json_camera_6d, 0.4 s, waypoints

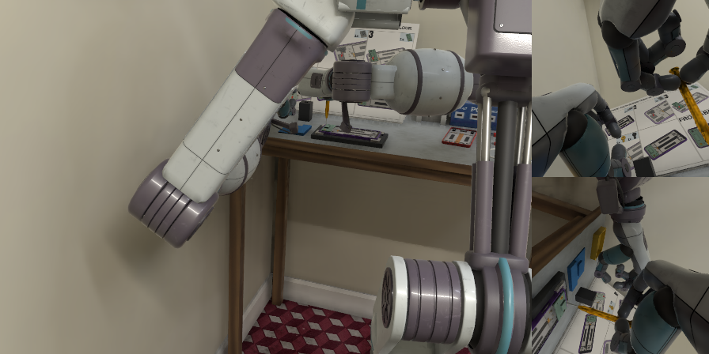R 159 -221 1418, 40 -7 92, -90 -24 37, 0, tips 25 46 134, 27 67 135, 9 56 79. L 74 -217 1519, 43 5 90, 1 100 -6, 3, tips 24 -41 133, 27 -75 135, 9 -54 93. Base. Camera 1254, 3 -93 -37
{"right": {"position": [0.159, -0.221, 1.418], "rotation": [-0.195, 0.969, 0.154, -0.897, -0.239, 0.371], "gripper": 0.000, "thumb": [0.025, 0.046, 0.134], "index": [0.027, 0.067, 0.135], "middle": [0.009, 0.056, 0.079]}, "left": {"position": [0.074, -0.217, 1.519], "rotation": [0.905, -0.032, -0.424, 0.007, 0.998, -0.059], "gripper": 0.003, "thumb": [0.024, -0.041, 0.133], "index": [0.027, -0.075, 0.135], "middle": [0.009, -0.054, 0.093]}, "base": [0.000, 0.000, 0.000]}

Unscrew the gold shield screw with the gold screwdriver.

{"right": {"position": [0.157, -0.219, 1.416], "rotation": [-0.213, 0.962, 0.171, -0.848, -0.269, 0.456], "gripper": 0.000, "thumb": [0.025, 0.052, 0.131], "index": [0.028, 0.062, 0.132], "middle": [0.009, 0.055, 0.080]}, "left": {"position": [0.074, -0.217, 1.519], "rotation": [0.905, -0.032, -0.425, 0.007, 0.998, -0.059], "gripper": 0.003, "thumb": [0.024, -0.042, 0.132], "index": [0.027, -0.075, 0.135], "middle": [0.009, -0.054, 0.092]}, "base": [0.000, 0.000, 0.000]}
